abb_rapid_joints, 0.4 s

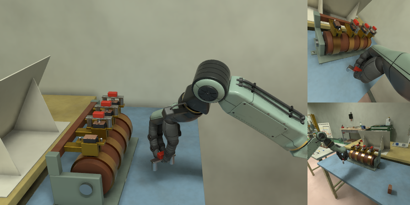R joints 0 4 117 -27 -94 46, 559 -79 926, 5 4 -100, 60 -80 0, 11, tips 20 41 148, 31 70 150, 8 71 150, -13 52 67. Torso joints 699. Base. Camera 528 546 1332, 8 -92 -38, -100 -8 -1
MoveAbsJ [0.2,3.9,117.2,-26.8,-93.8,45.9], vmax, fine, tool0;
g_MoveTo 10.7;
Set_thumb [19.5,40.8,148.3];
Set_index [31.3,70.4,150.1];
Set_middle [7.6,70.8,149.7];
Set_ring [-13.4,51.6,66.9];
Set_torso [699.2];
Set_base [0.0,0.0,0.0];

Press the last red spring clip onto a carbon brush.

MoveAbsJ [-1.5,10.4,116.2,-30.0,-101.0,47.8], vmax, fine, tool0;
g_MoveTo 0.0;
Set_thumb [21.6,57.4,142.7];
Set_index [29.5,60.9,147.0];
Set_middle [7.1,63.0,146.5];
Set_ring [-13.4,51.6,66.8];
